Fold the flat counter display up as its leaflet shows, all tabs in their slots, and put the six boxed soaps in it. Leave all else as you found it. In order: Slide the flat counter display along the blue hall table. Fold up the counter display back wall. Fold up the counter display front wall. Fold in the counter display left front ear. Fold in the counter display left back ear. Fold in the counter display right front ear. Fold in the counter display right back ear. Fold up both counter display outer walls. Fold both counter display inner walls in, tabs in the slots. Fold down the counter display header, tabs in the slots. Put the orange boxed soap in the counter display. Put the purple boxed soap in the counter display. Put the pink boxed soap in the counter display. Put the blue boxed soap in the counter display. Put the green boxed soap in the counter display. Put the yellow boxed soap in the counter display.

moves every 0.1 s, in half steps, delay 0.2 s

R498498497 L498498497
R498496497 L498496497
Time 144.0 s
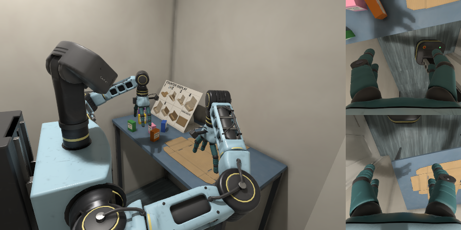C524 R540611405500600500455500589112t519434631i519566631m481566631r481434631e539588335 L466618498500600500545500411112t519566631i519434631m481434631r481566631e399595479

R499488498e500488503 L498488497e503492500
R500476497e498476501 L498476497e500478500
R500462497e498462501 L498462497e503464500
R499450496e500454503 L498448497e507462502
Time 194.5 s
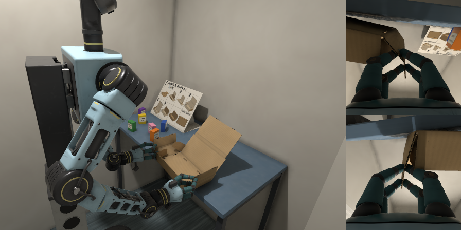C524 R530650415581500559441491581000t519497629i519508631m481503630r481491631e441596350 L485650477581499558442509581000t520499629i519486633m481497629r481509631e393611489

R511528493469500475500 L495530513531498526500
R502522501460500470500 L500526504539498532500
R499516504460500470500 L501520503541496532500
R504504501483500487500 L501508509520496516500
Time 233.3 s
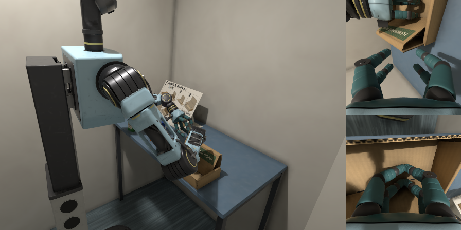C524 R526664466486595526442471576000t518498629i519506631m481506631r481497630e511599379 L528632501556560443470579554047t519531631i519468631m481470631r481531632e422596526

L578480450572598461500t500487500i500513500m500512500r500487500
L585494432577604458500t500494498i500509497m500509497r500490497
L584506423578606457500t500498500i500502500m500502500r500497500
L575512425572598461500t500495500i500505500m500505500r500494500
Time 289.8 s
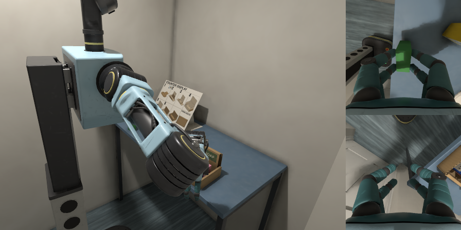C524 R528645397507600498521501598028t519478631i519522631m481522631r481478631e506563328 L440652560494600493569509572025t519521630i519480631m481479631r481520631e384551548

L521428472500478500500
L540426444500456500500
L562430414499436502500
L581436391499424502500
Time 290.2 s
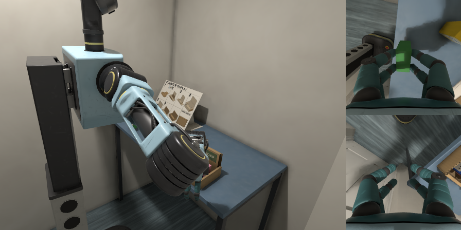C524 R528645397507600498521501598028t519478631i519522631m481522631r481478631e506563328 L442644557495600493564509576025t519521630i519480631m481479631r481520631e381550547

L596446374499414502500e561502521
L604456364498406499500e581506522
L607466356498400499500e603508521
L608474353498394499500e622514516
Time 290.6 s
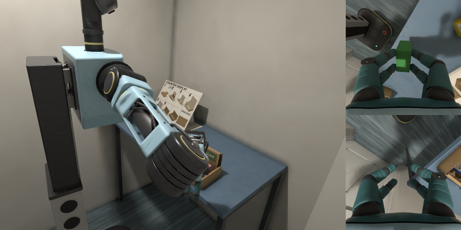C524 R528645397507600498521501598028t519478631i519522631m481522631r481478631e506563328 L456634540497600492525508596025t519521630i519480631m481479631r481520631e385550548

L610484349498390499500
L610490349498386499500
L610494349499384497500
L610496349499382497500
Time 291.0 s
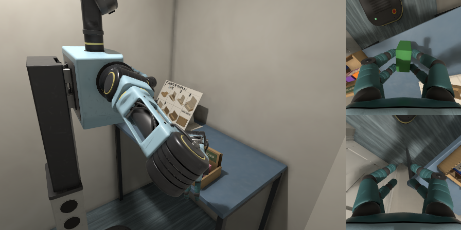C524 R528645397507600498521501598028t519478631i519522631m481522631r481478631e506563328 L475630517502600493466508594025t519521630i519480631m481479631r481520631e404552552

L612496348499382497500e665538436
L612498348499382497500e659538416
L610496349499386497500e652536397
L607496352499388497500e636534382
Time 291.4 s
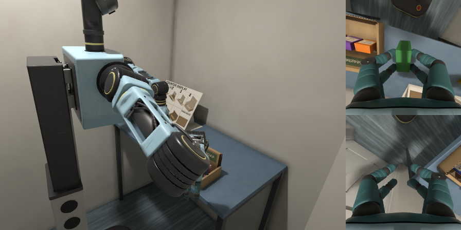C524 R528645397507600498521501598028t519478631i519522631m481522631r481478631e506563328 L494630493506600496415507552025t519521630i519480631m481479631r481520631e431558546

L599496362500394496500
L590496373500398496500
L577498390500404496500
L567500406500410496500
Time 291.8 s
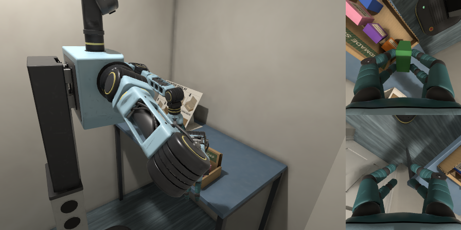C524 R528645396507600498521501598028t519478631i519522631m481522631r481478631e506563328 L512629470507600501401507492025t519521630i519480631m481479631r481520631e455563528

L551510427499418497500
L537516448499428497500
L518516470499450497500
hold
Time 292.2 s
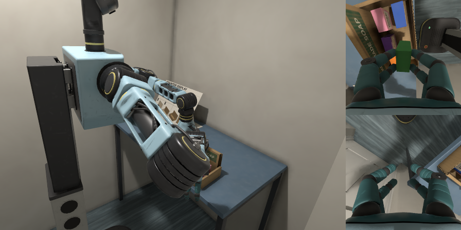C524 R528645396507600498521501598028t519478631i519522631m481522631r481478631e506563328 L523630455506600505417507444025t519521630i519480631m481479631r481520631e466567509

L500504496
hold
hold
hold
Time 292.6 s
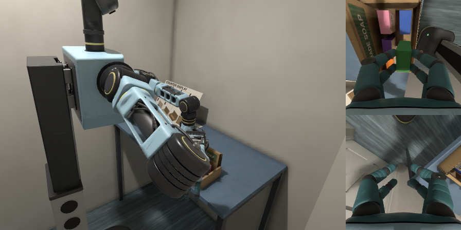C524 R528645396507600498521500598028t519478631i519522631m481522631r481478631e506563328 L525632453506600506428508431025t519521630i519480631m481479631r481520631e468569503

hold
L497498501
L497498503
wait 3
L497524501
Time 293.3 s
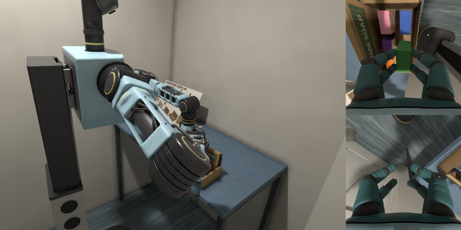C524 R528645396507600498521500598028t519478631i519522631m481522631r481478631e506563328 L525632453506600506428508431025t519521630i519480631m481479631r481520631e468569503

L497552501e499514487
L496572500
L496576500
L496566500
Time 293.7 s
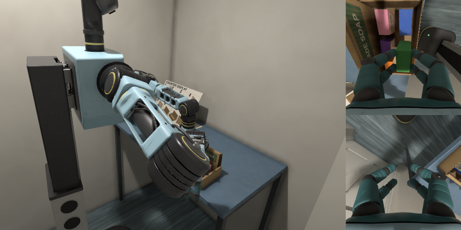C524 R528645396507600498521500598028t519478631i519522631m481522631r481478631e506563328 L525637453506600506428508432025t519521630i519480631m481479631r481520631e467570503

L497554501
L497540501
L496528500t500493498i500513496m500513496r500486495
Lt500498500i500504499m500504499r500495499
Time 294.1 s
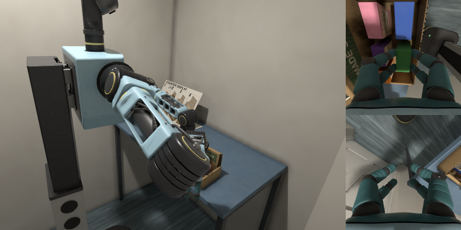C524 R528645396507600498521500598028t519478631i519522631m481522631r481478631e506563328 L525648453506600506428508432025t519521630i519480631m481479631r481520631e466574499

L497506501t500501500i500499500m500499500r500501500
Lt500503500i500497500m500497500r500503500
Lt500505500i500495500m500495500r500505500
Lt500504500
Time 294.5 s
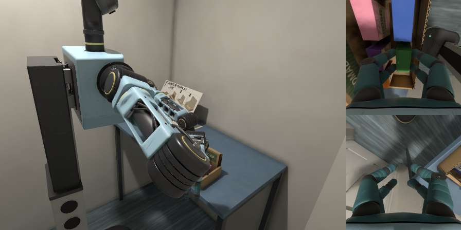C524 R528645396507600498521500598028t519478631i519522631m481522631r481478631e506563328 L525651453506600506428508431028t519522631i519479631m481478631r481522631e466576498

Lt500502500
Lt500501500i500497500r500503500
Lm500499500
Lt500501500m500499500
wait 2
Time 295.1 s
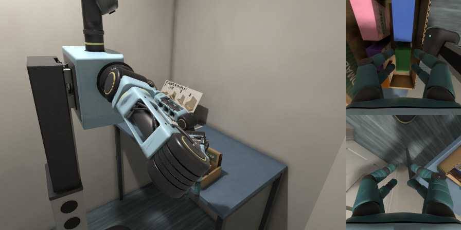C524 R528645396507600498521500598028t519478631i519522631m481522631r481478631e506563328 L525651453506600506428508431037t519527631i519473631m481473631r481527631e466576498

L493476506
L489456517500502500500t500502500i500498500m500498500r500502500
L474450546500512500500
L460458579500524500500t500503500i500497500m500497500r500503500e474476597
L441470612500536500500e454474624
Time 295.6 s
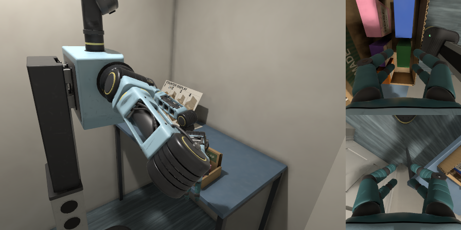C524 R528645396507600498521500598028t519478631i519522631m481522631r481478631e506563328 L524647454506600506427508432040t519528631i519472631m481472631r481528631e466575501

L430478636500544500500t500503500i500497500m500497500r500503500e433472635
L420486652500550500500e413470636
L415490658501554503500t500503500i500497500m500496500r500503500e396466630
L413492664501556503500e384464617
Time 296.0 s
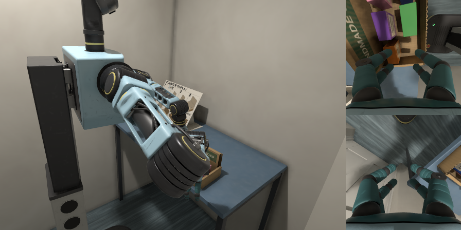C524 R528645396507600498521500598028t519478631i519522631m481522631r481478631e506563328 L515642472508600504415509448045t519531631i519469631m481470631r481531631e459571519

L412494666501560503500i500498500e374460602
L412494666501562503500e367458587
L412496666501564503500e367454570
L412498668499566502500e369456554
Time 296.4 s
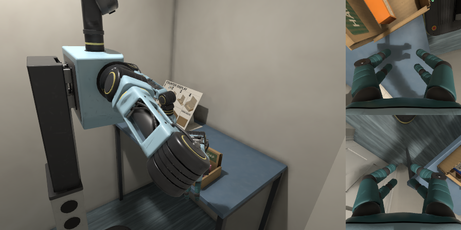C524 R528645396507600498521500598028t519478631i519522631m481522631r481478631e506563328 L501641499509600502403510478050t519533631i519467631m481467631r481533631e440565540

L412498668499568502500e370458539
L412498666500568500500e382464524
L413498664502568501500
L415496665502568501500
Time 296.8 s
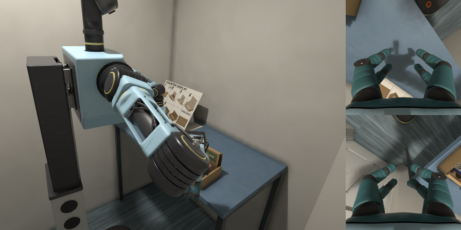C524 R528645397507600498521500598028t519478631i519522631m481522631r481478631e506563328 L487641526509600498402509516050t519533631i519467631m481466631r481533631e417558550

L415496665502568501500
L416496663502566501500
L418496657502564501500
L424494647502562501500
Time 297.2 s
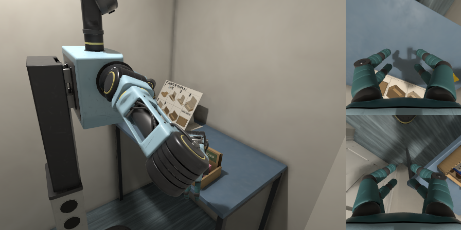C524 R528645397507600498521500598028t519478631i519522631m481522631r481478631e506563328 L473640553507600495415509552050t519533631i519467631m481466631r481533631e401553551

L429494634502558501500
L440496616503554499500
L448500600503552499500
L461508575502548501500e521504501
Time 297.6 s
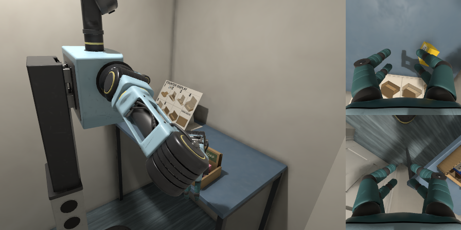C524 R528645397507600498521500598028t519478631i519522631m481522631r481478631e506563328 L460640577505600492438509578050t519533631i519467631m481466631r481533631e395553551

L472516553502542501500e528508504
L482514530502528501500
hold
L497502503502506501500
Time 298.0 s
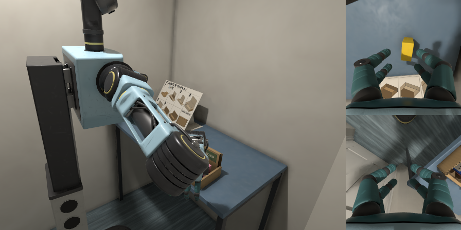C524 R528645397507600498521501598028t519478631i519522631m481522631r481478631e506563328 L453641590504600491460510591050t519533631i519467631m481466631r481533631e397553551

hold
hold
hold
L498522499
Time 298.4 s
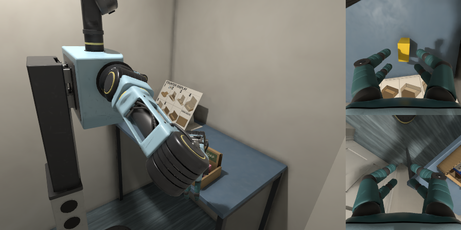C524 R528645397507600498521501598028t519478631i519522631m481522631r481478631e506563328 L453642591503600491464509593050t519533631i519467631m481466631r481533631e398554551

L498542499i500501500m500501500r500499500
L499552497500498500500t500496500i500507499m500507499r500493499
L499546497i500505500m500505500r500495500
L501532498t500495500m500505500
L499520497t500498500i500503500m500503500r500497500
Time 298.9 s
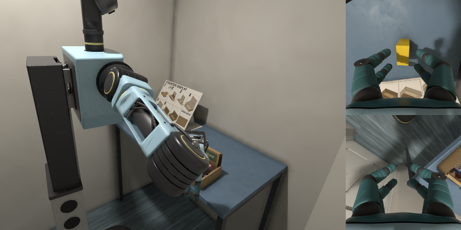C524 R528645397507600498521501598028t519478631i519522631m481522631r481478631e506563328 L452647591503600491464509593049t519533631i519468631m481468631r481532631e401556551

Lt500494499i500510498m500510498r500490498
Lt500498500i500504500m500503500r500496500
Lt500500501i500498501m500499501r500502501
Lt500497501i500503501m500502501r500497501
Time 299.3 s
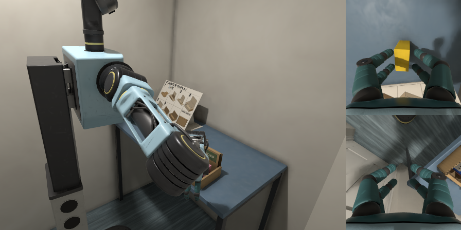C524 R528645397507600498521501598028t519478631i519522631m481522631r481478631e506563328 L453652591503600491463509593038t519528630i519474631m481474630r481526631e403559550

hold
Lt500495500
L498498499t500495500i500505500m500504500r500496500
Lt500498499i500503499r500497499
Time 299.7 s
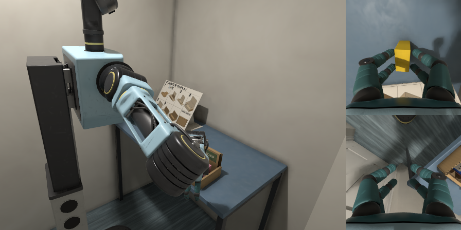C524 R528645397507600498521501598028t519478631i519522631m481522631r481478631e506563328 L453652591503600491463509593031t519524631i519477631m481477631r481522631e403559550

Lt500494498i500510497m500510497r500490497
Lt500490496i500517494m500517494r500483494
Lt500489496i500518493m500518493r500482493
Lm500517494
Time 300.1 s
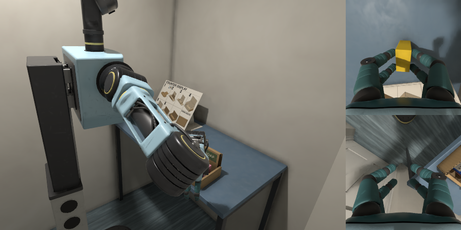C524 R528645397507600498521501598028t519478631i519522631m481522631r481478631e506563328 L453652591503600491463509593026t519522631i519479631m481478631r481521631e403559550

Lt500490497
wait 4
L500496496
hold
hold
L501498498
hold
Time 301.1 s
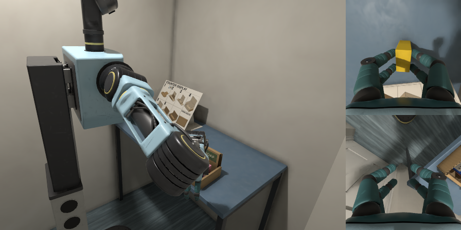C524 R528645397507600498521501598028t519478631i519522631m481522631r481478631e506563328 L453652591503600491463509593025t519521630i519480631m481479631r481520631e402558550

hold
hold
L500472496
L502446490500498500500
L513426464500486500500
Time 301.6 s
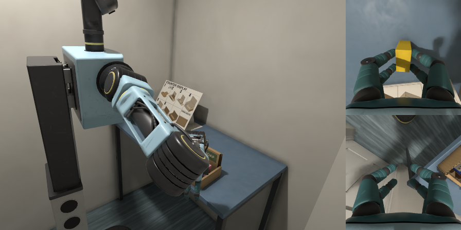C524 R528645397507600498521501598028t519478631i519522631m481522631r481478631e506563328 L453652591503600491463509593025t519521630i519480631m481479631r481520631e403559550

L526424435500472500500
L544428399500460500500
L556434372500452500500e472470500
L566444352498446499500
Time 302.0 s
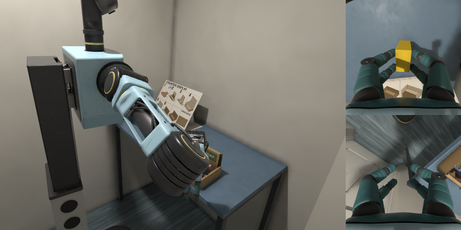C524 R528645397507600498521501598028t519478631i519522631m481522631r481478631e506563328 L455642586503600492458509590025t519521630i519480631m481479631r481520631e397554551

L571456339498440499500
L574468331498436499500
L575476327498432499500
L576484325496430499500
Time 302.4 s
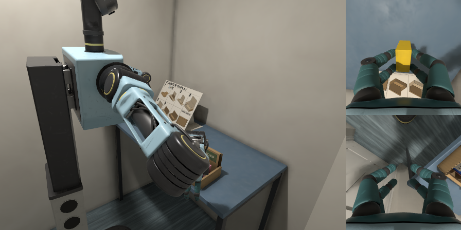C524 R528645397507600498521501598028t519478631i519522631m481522631r481478631e506563328 L466633565506600495433508574025t519521630i519480631m481479631r481520631e393550551

L577488324496428499500
L577494324496426499500e610520496
L577496324498426499500e629522486
L576498326498426499500e643524472
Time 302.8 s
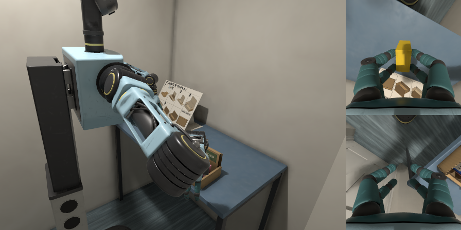C524 R528645397507600498521501598028t519478631i519522631m481522631r481478631e506563328 L479630537508600497410508543025t519521630i519480631m481479631r481520631e403552552

L576498326498426499500
L577496328499428497500
L574496331499430497500
L568496342499432497500
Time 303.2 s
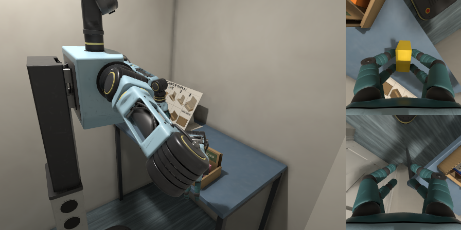C524 R528645397507600498521501598028t519478631i519522631m481522631r481478631e506563328 L493630509508600501400508502025t519521630i519480631m481479631r481520631e426556548

L562496357499434497500e614526406
L553498375499438497500
L545500391499444497500
L533508416499448497500
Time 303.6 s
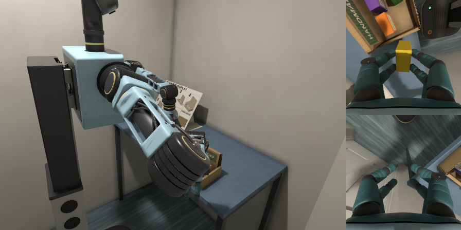C524 R528645396507600498521501598028t519478631i519522631m481522631r481478631e506563328 L505629483507600504407508463025t519521630i519480631m481479631r481520631e449562535

L522516440499456497500
L512514468499470497500
L504510484498484499500
hold
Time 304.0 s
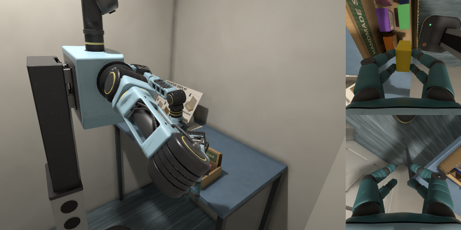C524 R528645396507600498521501598028t519478631i519522631m481522631r481478631e506563328 L512630467506600506423509437025t519521630i519480631m481479631r481520631e460565522

L498500499
hold
hold
hold
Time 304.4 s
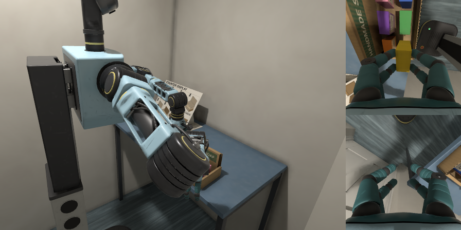C524 R528645396507600498521500598028t519478631i519522631m481522631r481478631e506563328 L513632465506600506428508431025t519521630i519480631m481479631r481520631e460566520

hold
L497500503
L496500505
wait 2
L497498501
hold
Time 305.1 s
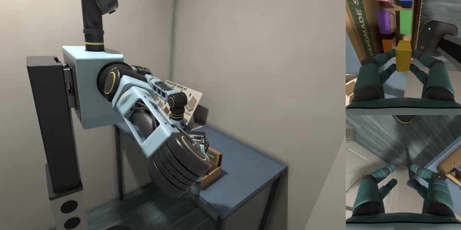C524 R528645396507600498521500598028t519478631i519522631m481522631r481478631e506563328 L513632466506600506428508431025t519521630i519480631m481479631r481520631e460566520

hold
L497524501
L497552501
L497572501e497528484
L496576500e498528482
L496568500e499522485
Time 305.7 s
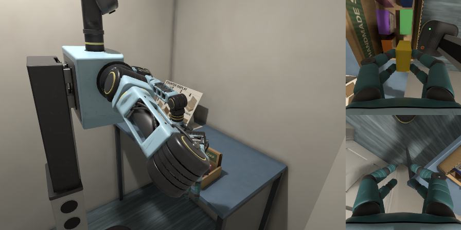C524 R528645396507600498521500598028t519478631i519522631m481522631r481478631e506563328 L513636466506600506428508431025t519521630i519480631m481479631r481520631e460568519

L496554500t500491498e499522487
L497540501
L498526499t500493498i500513495m500513495r500487495
L497516501t500498499i500504499m500505499r500495499
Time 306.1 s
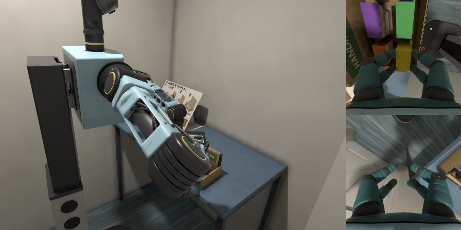C524 R528645396507600498521500598028t519478631i519522631m481522631r481478631e506563328 L513647466505600506428508431025t519521630i519480631m481479631r481520631e460572517

Lt500501500i500499500m500499500r500501500
Lt500503500i500497500m500497500r500503500
Lt500504500i500495500m500495500r500504500
hold
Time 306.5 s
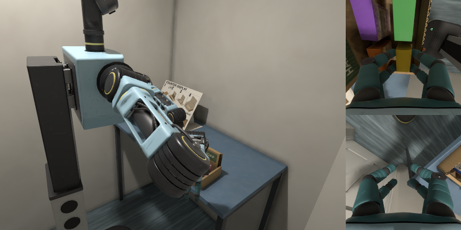C524 R528645396507600498521500598028t519478631i519522631m481522631r481478631e506563328 L513651466506600506428508432027t519522631i519479631m481478631r481521631e459574516

hold
Li500498500r500503500
Lt500501500i500498500m500499500
Lm500499500
Lt500501500
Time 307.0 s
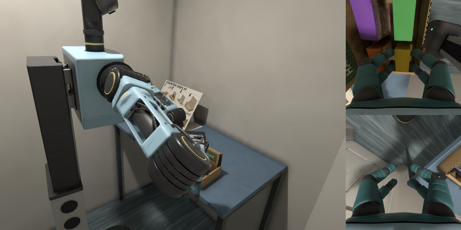C524 R528645396507600498521500598028t519478631i519522631m481522631r481478631e506563328 L513651466506600506428508431036t519526631i519474631m481474631r481526631e459574516

Li500499500m500499500r500501500
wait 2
L498480499
L498462499
L497436501
L494418500
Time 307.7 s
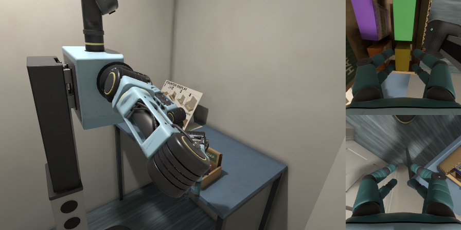C524 R528645396507600498521500598028t519478631i519522631m481522631r481478631e506563328 L513650466506600506428508431038t519527631i519473631m481473631r481527631e459574516

L485400494
L470392489e504456523
L448398479e503458520
L431410472e502464518
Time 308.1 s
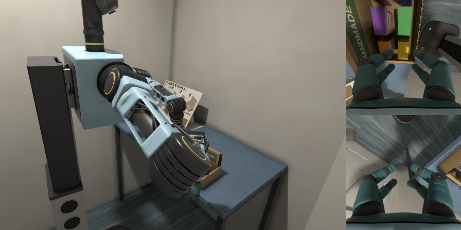C524 R528645396507600498521500598028t519478631i519522631m481522631r481478631e506563328 L512636465506600505428508431038t519527631i519473631m481473631r481527631e459569519

L425432468
L428452469
L448474479
L470488489
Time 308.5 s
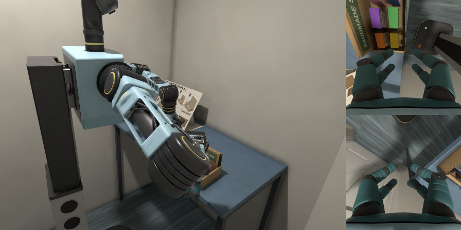C524 R528645396507600498521500598028t519478631i519522631m481522631r481478631e506563328 L502622461507600506428509431038t519527631i519473631m481473631r481527631e459563523

hold
hold
hold
hold
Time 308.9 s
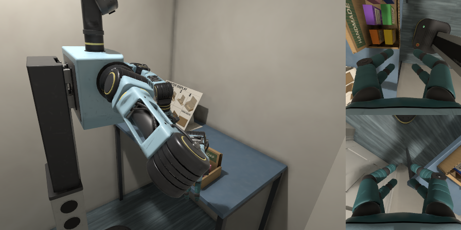C524 R528645396507600498521500598028t519478631i519522631m481522631r481478631e506563328 L497620458506600506428509431038t519527631i519473631m481473631r481527631e459563524

hold
hold
hold
hold
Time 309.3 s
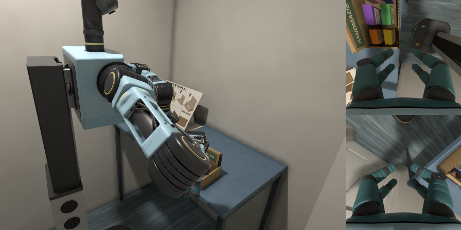C524 R528645396507600498521500598028t519478631i519522631m481522631r481478631e506563328 L497620458506600506428508431038t519527631i519473631m481473631r481527631e459563523

hold
hold
hold
hold
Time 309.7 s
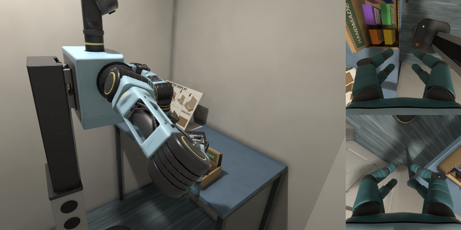C524 R528645396507600498521500598028t519478631i519522631m481522631r481478631e506563328 L497620458506600506428508431038t519527631i519473631m481473631r481527631e459563523

done
